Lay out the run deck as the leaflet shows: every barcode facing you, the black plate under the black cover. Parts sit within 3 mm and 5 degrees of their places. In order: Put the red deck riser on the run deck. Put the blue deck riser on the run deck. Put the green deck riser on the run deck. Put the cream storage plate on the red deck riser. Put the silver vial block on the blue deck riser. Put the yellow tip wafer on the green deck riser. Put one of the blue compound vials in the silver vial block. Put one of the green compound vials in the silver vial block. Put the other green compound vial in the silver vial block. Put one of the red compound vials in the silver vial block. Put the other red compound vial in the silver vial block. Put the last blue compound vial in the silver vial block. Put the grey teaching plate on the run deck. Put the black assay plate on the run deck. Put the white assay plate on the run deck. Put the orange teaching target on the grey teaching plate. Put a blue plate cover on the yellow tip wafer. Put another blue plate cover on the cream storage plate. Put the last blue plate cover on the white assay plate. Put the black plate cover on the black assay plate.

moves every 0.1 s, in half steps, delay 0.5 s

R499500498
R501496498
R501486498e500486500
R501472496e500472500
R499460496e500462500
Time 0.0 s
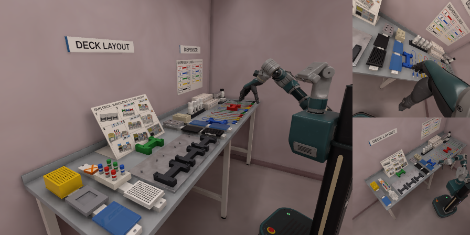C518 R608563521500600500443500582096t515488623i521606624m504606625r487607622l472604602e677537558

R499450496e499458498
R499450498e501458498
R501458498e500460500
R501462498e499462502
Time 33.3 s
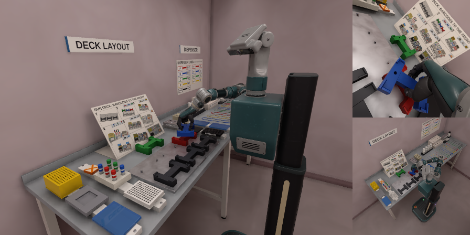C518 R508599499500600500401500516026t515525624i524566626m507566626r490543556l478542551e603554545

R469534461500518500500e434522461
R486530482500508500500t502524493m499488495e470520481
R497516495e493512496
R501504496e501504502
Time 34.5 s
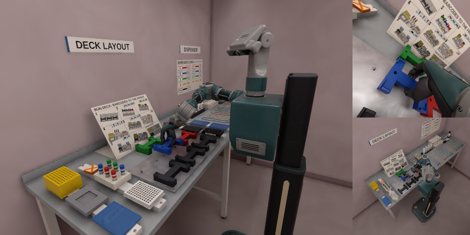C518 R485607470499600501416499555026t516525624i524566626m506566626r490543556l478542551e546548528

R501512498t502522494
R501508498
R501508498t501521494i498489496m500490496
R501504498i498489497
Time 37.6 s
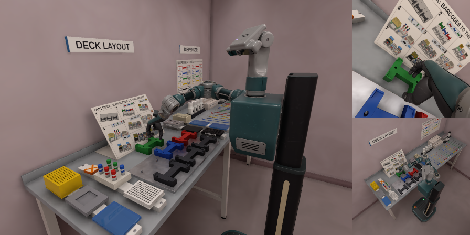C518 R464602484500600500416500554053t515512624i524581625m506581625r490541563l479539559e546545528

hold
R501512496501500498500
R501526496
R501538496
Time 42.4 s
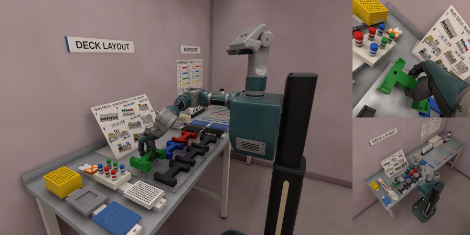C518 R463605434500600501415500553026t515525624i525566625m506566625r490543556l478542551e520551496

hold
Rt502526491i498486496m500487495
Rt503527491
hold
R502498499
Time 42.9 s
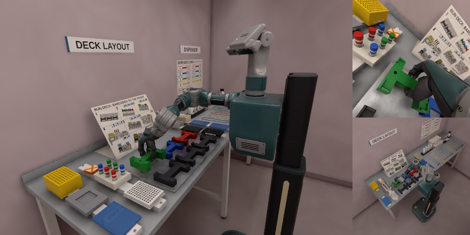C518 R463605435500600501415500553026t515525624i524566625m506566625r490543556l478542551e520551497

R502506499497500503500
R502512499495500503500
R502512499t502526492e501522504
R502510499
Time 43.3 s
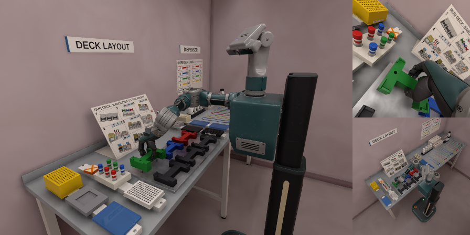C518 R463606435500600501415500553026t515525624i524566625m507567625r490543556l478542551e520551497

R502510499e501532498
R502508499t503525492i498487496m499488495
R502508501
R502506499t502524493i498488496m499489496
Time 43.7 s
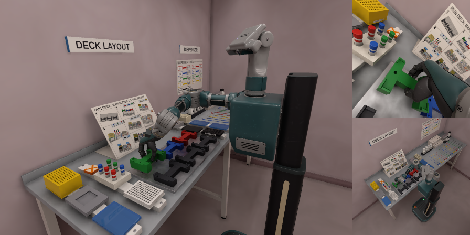C518 R463608435499600499415500553026t515525624i524566626m507567625r490543556l478542551e520552498

R501504498
hold
R502500499
hold
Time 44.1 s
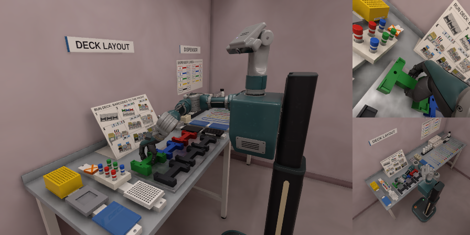C518 R464611435499600498415500553026t515525624i524566626m507566625r490543556l478542551e520559498

Rt503524492
hold
Rt503526492i498487496m499488495
Rt503527491i498486496m499487495
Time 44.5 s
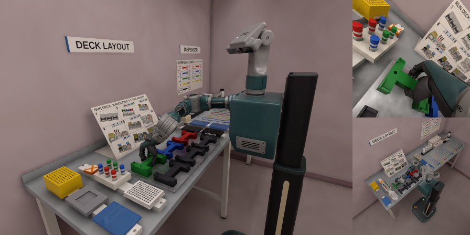C518 R464612435499600498415500553026t515525624i524566625m506566625r490543556l478542551e520559498

R501504498t501514497i499493498m500493498
R501502498t500499500i501500500m501500500
Ri500501500m500501500
Rt500499500i500502500m500502500
R502494499t500499500i500502500m500502500
R502480499t500498500i500503500m500503500
R503468503500502500500t500495500i500506500m500506500r500499501l500499501
R503462511500504500500t500490500i499510500m500511500r500499502l500500503
R507462535502510501500t500496500i499504500m500504500r500498506l500499503
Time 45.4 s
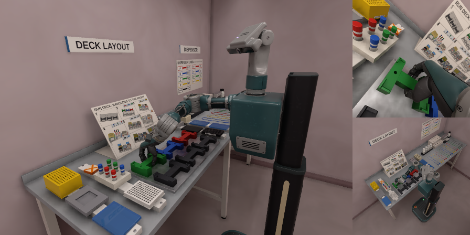C518 R463613435499600498415500553030t515523624i524568626m506568626r490543556l478542551e520559498

R515460566502518501500t500494500i500506500m500506500r500499504l501498506
R525464592500526500500t500497500i500503500m500503500e536478559
R533472608500532500500t500493500i500508500m500507500r501499503l500500503
R535478615500536500500t500497500i500503500m500503500l500500502e552460566
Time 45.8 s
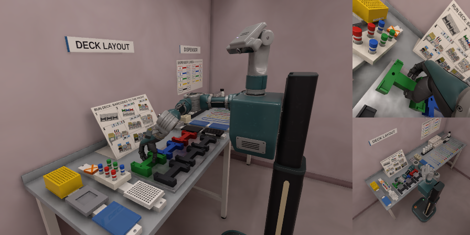C518 R464607436499600498416500554043t515517624i524575626m506575626r490542557l478541552e521557499

R536484618501536498500t500494500i500506500m500506500r500499503e557448563
R537490616501536498500t500497500i500503500m500504500e561452558
R537496614501536498500t500495500i500505500m500505500r500500502e562476554
R537496616502536499500i500504500m500504500r500501501e564494553
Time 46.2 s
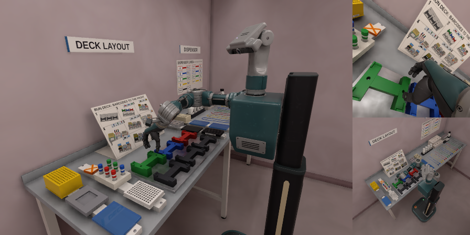C518 R468600455499600499427500569055t515511624i524581626m506582626r490540562l478539558e528553511

R538496618502534499500t500496500i500505500m500504500r500501501e567500550
R536494620500534500500t500495500i500504500m500504500e570502546
R535492622500536500500i500504500m500504500e566504539
R535492622502536499500t500495500i500504500m500505500e565502534
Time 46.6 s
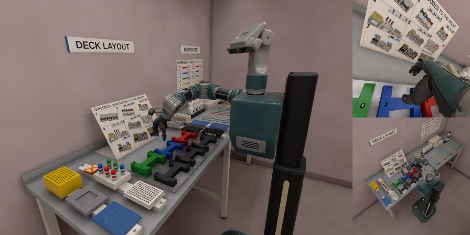C518 R475597477499600499446500584065t515507624i524586626m506587626r490539565l478539559e538545521

R535494624502536499500e557500526
R535494624502536501500t500496500i500504500m500504500e558502524
R535492622500536500500e549500518
R536492618501536498500t500497500i500504500m500504500
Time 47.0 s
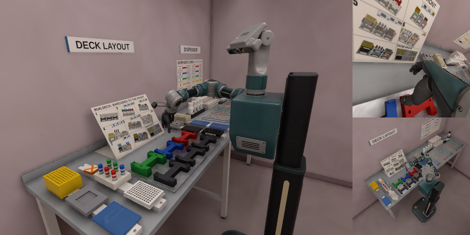C518 R483596508499600499473501596077t515501625i524593626m507593626r490540566l478539559e556544535

R536492618502536499500
R534492617502534501500t500496500i500503500m500504500
R535494613502534501500e521498506
R535494609502534501500t500497499i500503499m500503499
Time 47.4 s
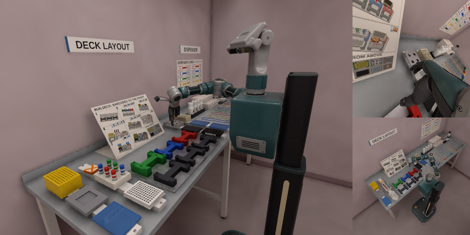C518 R491595535499600499500501600087t515496624i524598626m507598626r490540566l478539559e569544540

R533494606502532499500
R530498602501530498500t500497499i500503499m500503499
R525502592502528501500m500502500
R520506572502522501500m500502501
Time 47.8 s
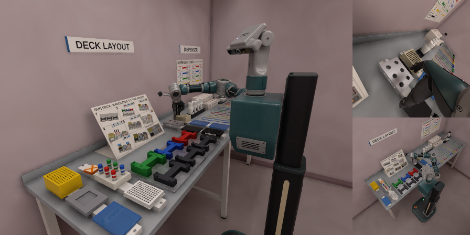C518 R497594558499600499523501597094t515492624i524602626m507602626r490540566l478539559e574545542

R513508545502514501500m500501500
R506506522502506501500
R502502507502502501500
Re494496498
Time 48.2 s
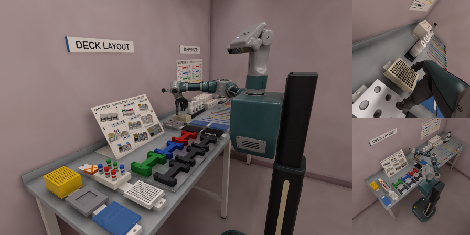C518 R505594584500600499548501588096t515489623i524606624m507605625r490540566l478539559e574546542

hold
hold
hold
hold
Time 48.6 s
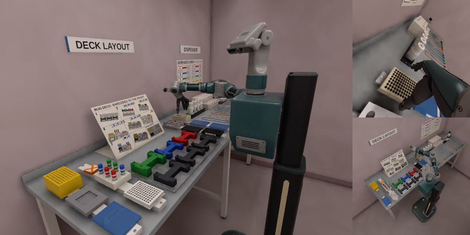C518 R506595591500600499554501584096t515488623i524606624m507606625r490540566l478539559e572547541

hold
R500498494
hold
hold
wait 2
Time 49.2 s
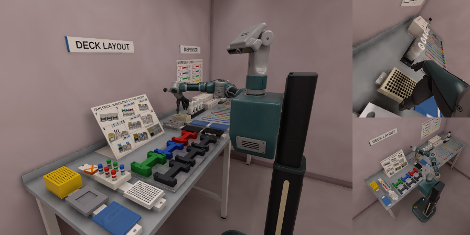C518 R506595591500600500554500584096t515488623i524606624m507606625r490540566l478539559e572546541

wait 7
R501500496
R501510496
R501524498
R501536498
R499540498t500508501i500495501m500496500
R499534496t500513501i500489501m500491500
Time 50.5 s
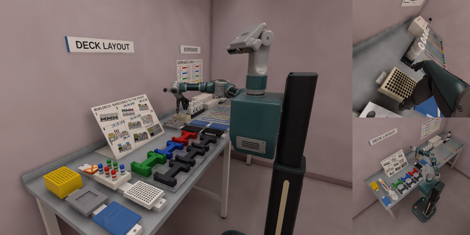C518 R506595591500600500554500584096t515488623i524606624m507606625r490540566l478539559e572546541

R499524496t500516501i500486500m500487500
R499514498t500507501i500489500m500487501
R501506498t500502500i500501500m500494500
R501504498t501507500i500497500m500499500
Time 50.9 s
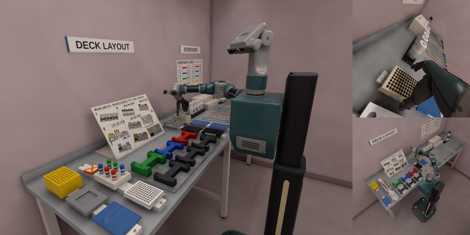C518 R506602591500600500554500584096t515489623i524605624m507606625r490540566l478539559e572549541

Rt501520500i499491501m499495500r500500498l501500498
Rt502530498i499485500m499488499r500500497
Rt502533497i499483500m500485499r500500497l501501497
Rt502533497r500500497
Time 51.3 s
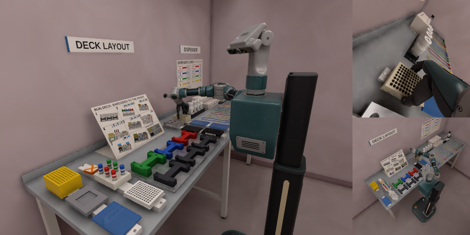C518 R506606591500600500554500584077t514501624i524593625m507593625r490540566l478539559e571551541

Rr500500497l500500498
Rt502531497r500500497l500500498
R501498496i499484500m499487499r500500497l500500498
R501490496
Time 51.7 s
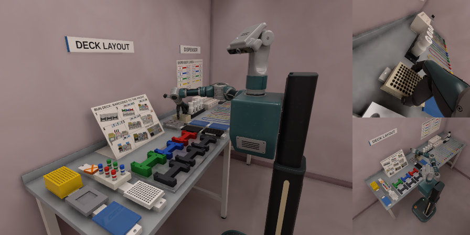C518 R506607591500600500554500584074t514503624i524592625m506593625r490540564l479539557e571551541

R501476496t502529498i499485500r500501497l500501498
R501458496l500501498
R502450494t502528498m500488499l500501498e501474498
R504456495r499501499
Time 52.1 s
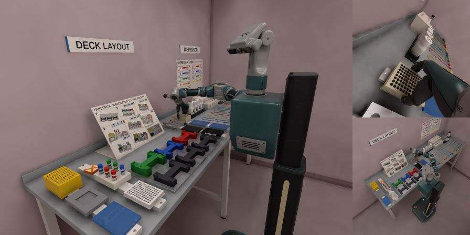C518 R506607591499600500554500584074t514503624i524592625m507592625r490540560l479540554e571551541

R503470497
R501484498
Rr500502499
hold
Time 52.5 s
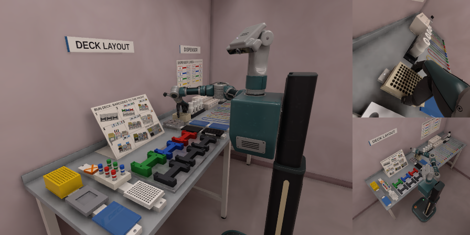C518 R506602591500600500554500584074t514503624i524592625m506593625r490541557l478541552e572550541

hold
R501492482500492500500
R502486463500482500500
R502484440500470500500
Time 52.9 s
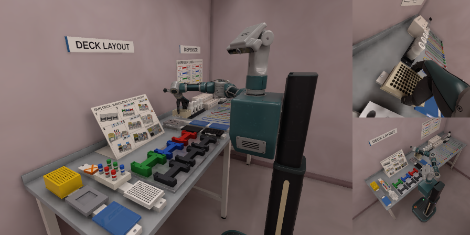C518 R506596591500600500554500584074t515503624i524592625m507593625r490542556l478541551e572546541

R501488419500460500500
R500494401500450500500
R501496390500444500500e554494507
R503496385498442499500
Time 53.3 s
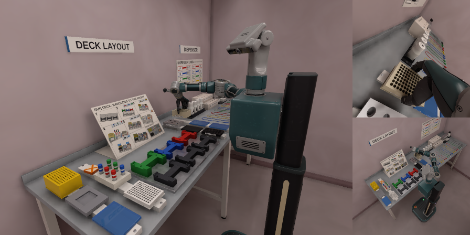C518 R506595587500600500548500588074t515503624i524592625m507593625r490543556l478541551e575545542

R505496383498440499500
R503498383498440499500
R503500383498440499500
R501500384498440499500
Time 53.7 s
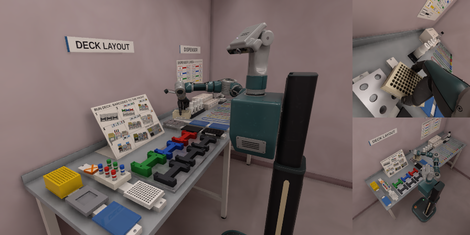C518 R506593571500600501520500598074t515503624i524592625m507593625r490543556l478541551e584545544

R500500386498442499500e511494499
R500502386498442499500
R500504386498442499500
R501508397498448499500
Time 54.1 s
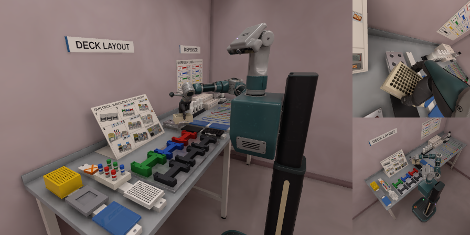C518 R507593543500600500470500596074t515503624i524592625m507593625r490543556l478541551e594545544

R501508411500454500500
R501510436500468500500
R501510459498480499500
R499506479
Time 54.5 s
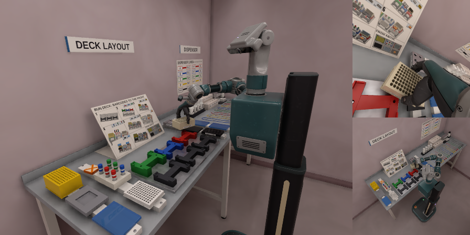C518 R508594519500600500433500574074t515503624i524592625m507593625r490543556l478541551e595545544

hold
hold
hold
R499508498
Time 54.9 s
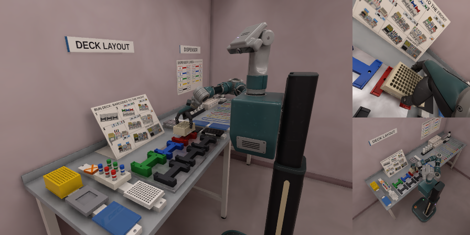C518 R508596505500600501417500556074t515503624i524592625m507593625r490543556l478541551e593545545

R499518496502500501500
R499520496e498500499
R501516496e502504501
R501510498e504508501
R501510498e504504501
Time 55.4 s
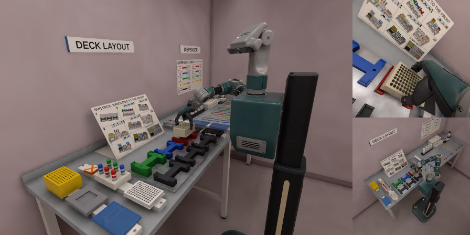C518 R508596504501600500416501554074t515503624i524592625m507593625r490543556l478541551e593546545

R501508498
R501504498
R501504498
hold
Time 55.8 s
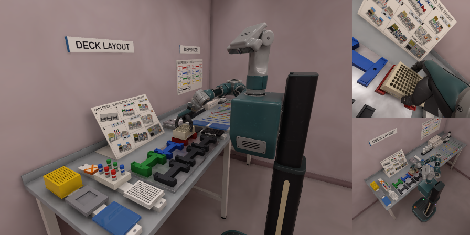C518 R508600504500600500416500554074t515503624i524592625m507593625r490543556l478541551e592547545

R501502498
R499502498
hold
hold
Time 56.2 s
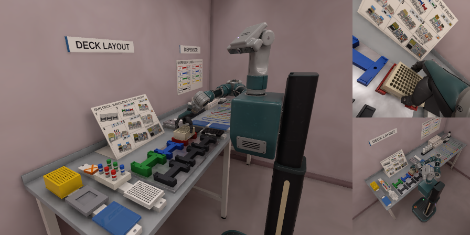C518 R508602504500600500416500554074t515503624i524592625m507592625r490543556l478541551e592547545

Rt500514500i499493501m500494500
R499500498t500501500i500500501m500499500
Rt500499500i500501500m500501500
R501498498t500499500i500502500m500502500
R501486496t500499500i500502499m500503500
R501474498500502500500t500499500i500503500m500503500
R499466504500506500500t501492500i500507500m500508500r500498504l500500502
R496464514500512500500t501488499i500510499m500511500r500499503l500499503
R491468533500524500500r500498506l501498506
R488476553500538500500t500496499i500504499r500500504
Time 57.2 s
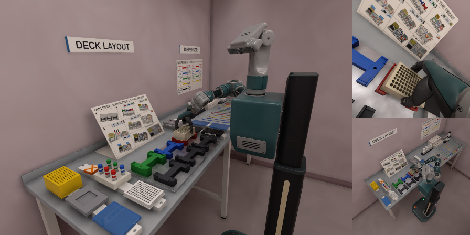C518 R508602504501600500416500554079t514499624i524594625m507594625r490543556l478541551e592547545

R482484566500550500500r500500504l500500503
R478492575502556501500r500500502l500500502e474490497
R476500579502558501500t500501500r500500502l500500502
R478500579502558501500
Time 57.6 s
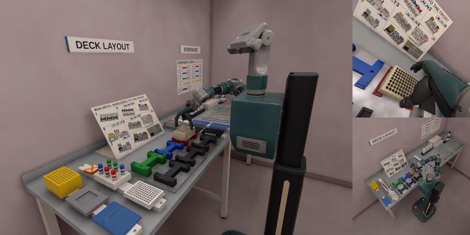C518 R507595507500600500420500560096t515489623i524603625m507604625r490542559l478541554e591544544

R480504580501558498500r500499501
R479506577500558500500r500499501
R478508575502558501500
R478510575502558501500e449500488
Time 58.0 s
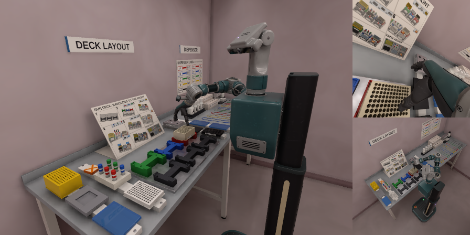C518 R503592522500600500448500585096t515487623i524606624m507606625r490541564l478539558e586543544

R475510576502558501500r500500501
R475508576502558501500
R479512571502554501500
R481514563502548501500
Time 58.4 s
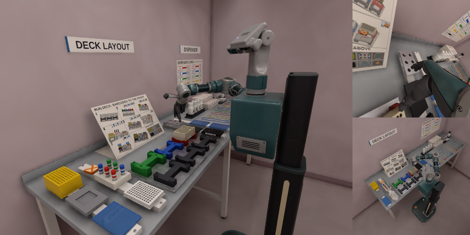C518 R498593540500600499489501599096t515488623i524606624m507606625r490540565l478539559e578544542

R488516544502534501500
R493514527502522501500
R499508512
hold
